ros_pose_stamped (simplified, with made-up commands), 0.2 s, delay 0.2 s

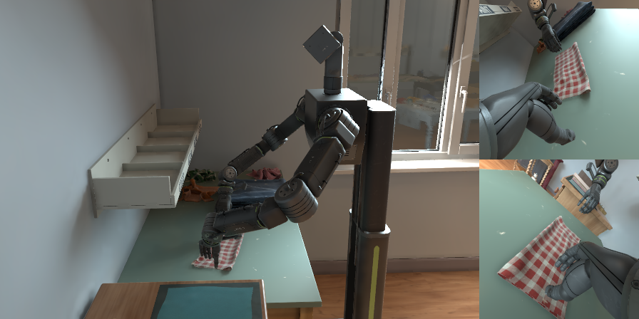R 451 -142 57, 0 0 -100, 18 98 0, 36, tips 13 15 105, 17 63 105, 3 64 105, -10 64 102, -23 66 91. L 480 224 93, 0 0 -100, -26 97 0, 50, tips 13 -8 105, 17 -71 105, 3 -71 105, -10 -71 102, -23 -72 92. Base. Camera 371 1495 867, 1 -95 -31, -100 0 -2
right_pose: {position: {x: 0.4506, y: -0.1424, z: 0.0572}, orientation: {x: -0.092, y: -0.996, z: -0.001, w: 0.000}}
right_gripper: {position: 0.0359}
right_thumb: {thumb_x: 0.0127, thumb_y: 0.0150, thumb_z: 0.1046}
right_index: {index_x: 0.0172, index_y: 0.0633, index_z: 0.1054}
right_middle: {middle_x: 0.0030, middle_y: 0.0638, middle_z: 0.1051}
right_ring: {ring_x: -0.0103, ring_y: 0.0641, ring_z: 0.1022}
right_little: {little_x: -0.0234, little_y: 0.0663, little_z: 0.0914}
left_pose: {position: {x: 0.4803, y: 0.2237, z: 0.0928}, orientation: {x: -0.131, y: 0.991, z: 0.001, w: 0.000}}
left_gripper: {position: 0.0498}
left_thumb: {thumb_x: 0.0125, thumb_y: -0.0084, thumb_z: 0.1048}
left_index: {index_x: 0.0174, index_y: -0.0708, index_z: 0.1054}
left_middle: {middle_x: 0.0033, middle_y: -0.0708, middle_z: 0.1053}
left_ring: {ring_x: -0.0103, ring_y: -0.0715, ring_z: 0.1021}
left_little: {little_x: -0.0234, little_y: -0.0725, little_z: 0.0922}
base: {forward: 0.0000, left: 0.0000, turn_left: 0.000}

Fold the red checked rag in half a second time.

right_pose: {position: {x: 0.4471, y: -0.1398, z: 0.0493}, orientation: {x: -0.092, y: -0.996, z: -0.001, w: 0.001}}
right_gripper: {position: 0.0357}
right_thumb: {thumb_x: 0.0129, thumb_y: 0.0148, thumb_z: 0.1046}
right_index: {index_x: 0.0172, index_y: 0.0634, index_z: 0.1054}
right_middle: {middle_x: 0.0030, middle_y: 0.0644, middle_z: 0.1051}
right_ring: {ring_x: -0.0103, ring_y: 0.0639, ring_z: 0.1022}
right_little: {little_x: -0.0233, little_y: 0.0664, little_z: 0.0915}
left_pose: {position: {x: 0.4803, y: 0.2238, z: 0.0927}, orientation: {x: -0.131, y: 0.991, z: 0.001, w: 0.000}}
left_gripper: {position: 0.0497}
left_thumb: {thumb_x: 0.0126, thumb_y: -0.0086, thumb_z: 0.1048}
left_index: {index_x: 0.0174, index_y: -0.0711, index_z: 0.1059}
left_middle: {middle_x: 0.0033, middle_y: -0.0708, middle_z: 0.1045}
left_ring: {ring_x: -0.0103, ring_y: -0.0713, ring_z: 0.1021}
left_little: {little_x: -0.0233, little_y: -0.0723, little_z: 0.0922}
